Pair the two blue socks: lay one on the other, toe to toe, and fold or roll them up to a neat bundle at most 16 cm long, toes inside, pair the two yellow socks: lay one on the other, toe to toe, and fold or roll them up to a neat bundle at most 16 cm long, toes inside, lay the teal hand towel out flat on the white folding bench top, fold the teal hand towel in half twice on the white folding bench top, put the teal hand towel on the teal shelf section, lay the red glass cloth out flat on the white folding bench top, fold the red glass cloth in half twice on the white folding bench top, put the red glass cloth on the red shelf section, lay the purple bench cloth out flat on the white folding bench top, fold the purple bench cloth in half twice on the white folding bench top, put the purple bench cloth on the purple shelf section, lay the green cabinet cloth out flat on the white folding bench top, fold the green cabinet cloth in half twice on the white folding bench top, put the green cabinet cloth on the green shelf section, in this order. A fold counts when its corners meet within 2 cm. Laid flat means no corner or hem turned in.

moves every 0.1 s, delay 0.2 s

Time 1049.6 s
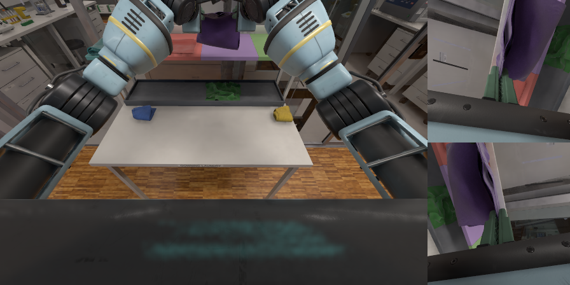C552 R519534417480532593500405532003e571552311 L491535417522532592499595467004e434549312 E500552

hold
hold
B505499500
B515496500
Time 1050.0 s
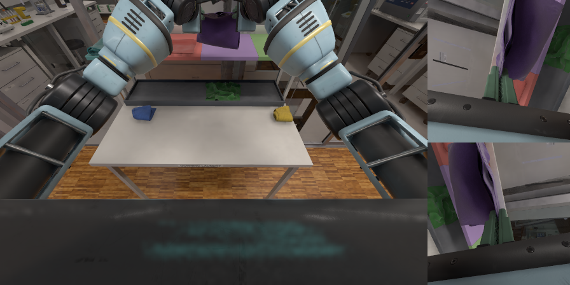C552 R519534417480532593500405532003e571552311 L491535417522532592499595467004e434549312 E500552

B528493500
B540490500
R501504506500500501500 B551487500
B557486500
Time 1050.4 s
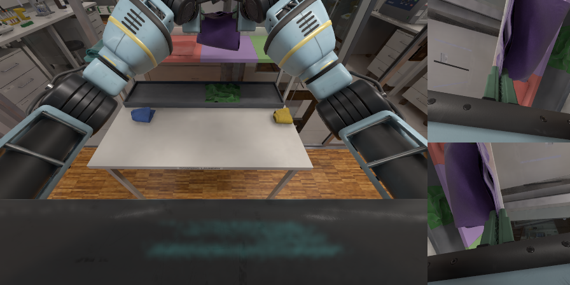C552 R519533417480531593500405532003e572553313 L491534417522532592499595468004e434549314 E500551

B560485500
B560485500
B556486500
B549488500
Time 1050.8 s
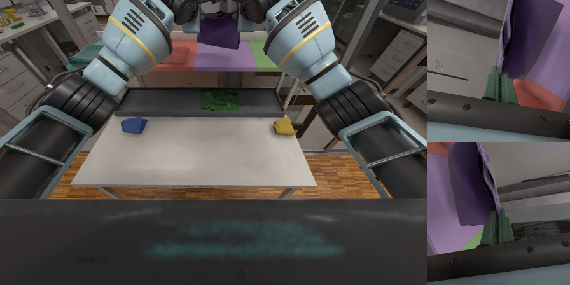C552 R519534417480531593500405532003e571553311 L491535417522532592499595467004e434549312 E500552

B540490500
B529493500
B515496500
hold
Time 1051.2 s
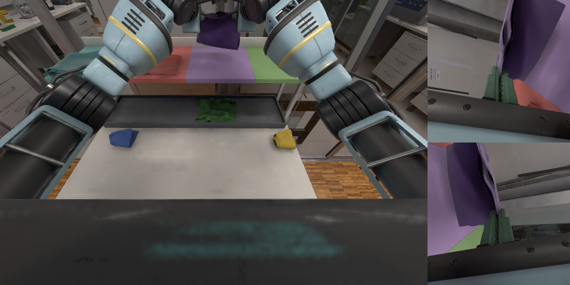C552 R519534417480531593500405532003e571553310 L491535417522532592499594467004e433549311 E500552

hold
hold
hold
hold
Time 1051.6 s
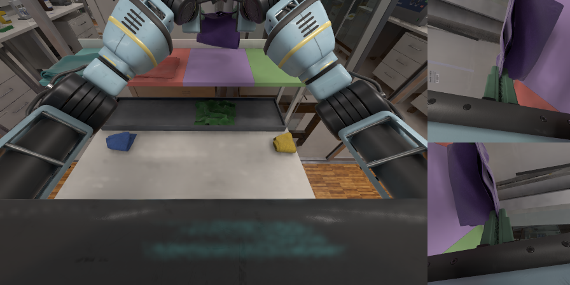C552 R519534417480531593500405532003e571553311 L491535417522532592499595467004e434549312 E500552

hold
hold
hold
hold
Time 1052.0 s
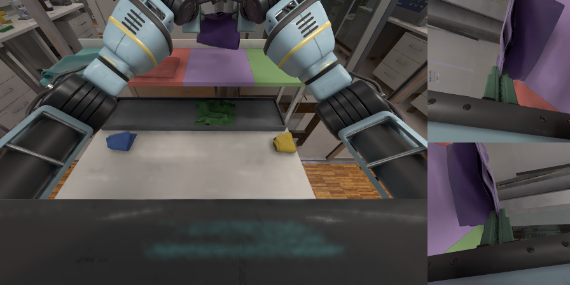C552 R519534417480531593500405532003e571553311 L491535417522532592499594467004e434549312 E500552

hold
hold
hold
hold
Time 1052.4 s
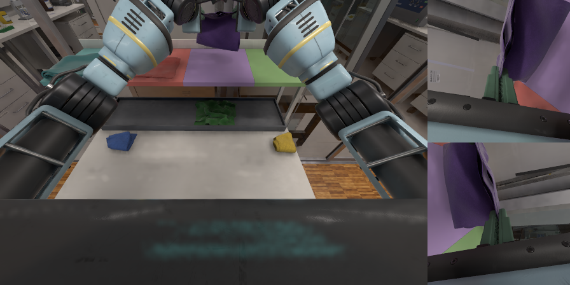C552 R519534417480531593500405532003e571553311 L491535417522532592499595467004e434549312 E500552

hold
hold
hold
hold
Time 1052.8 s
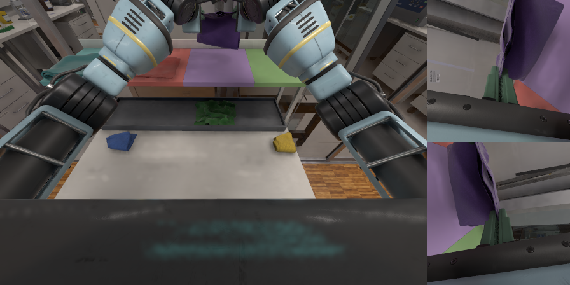C552 R519534417480531593500405532003e571553311 L491535417522532592499595467004e434549312 E500552

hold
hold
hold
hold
